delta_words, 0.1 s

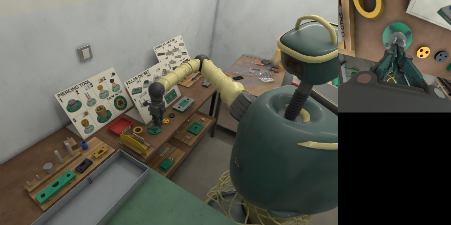R -64 790 872, 0 100 0, 58 0 82, 5. Base. Camera 866, 0 63 78, 100 0 0

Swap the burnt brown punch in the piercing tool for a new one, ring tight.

R up 4 away 1 tipaway 0 close 5 B500500500
